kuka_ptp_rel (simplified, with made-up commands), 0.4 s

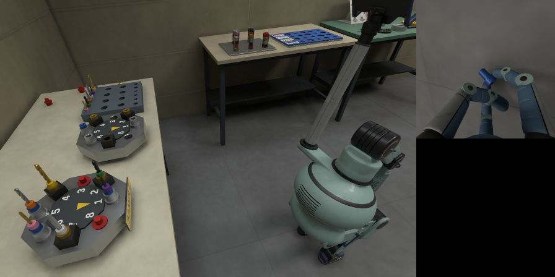R joints -7 110 55 -131 26 -4, 400 -12 37, 33 -27 -91, -70 57 -43, 30, tips 0 29 103, 21 11 146, -13 10 146. Torso joints 6. Base. Camera -834 -382 1437, 26 73 -63, 93 -37 -5

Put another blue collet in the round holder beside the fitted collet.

PTP_REL {A1 -0.03, A2 -1.70, A3 2.86, A4 -1.72, A5 0.77, A6 1.95}
GRIP(15.3)
